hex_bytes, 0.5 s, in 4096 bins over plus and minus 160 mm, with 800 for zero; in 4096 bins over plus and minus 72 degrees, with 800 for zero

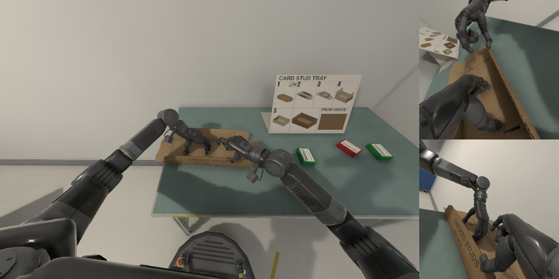R 56 483 358, -47 82 32, -54 -56 62, 39, tips 15 11 116, 15 85 118, 6 44 74, -10 40 66, -22 39 59. L -65 555 411, 1 100 -8, -100 1 0, 79, tips 14 1 124, 21 -94 126, 4 -93 123, -12 -95 122, -28 -94 107. Base. Head 6 46. Camera 571, 0 75 67, 100 1 0

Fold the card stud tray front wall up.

6D48739018008008009A28007EA8028008008008008008008008008008008008007FC800802800800800304800800800800800800800800800800800800800800800800800800800800
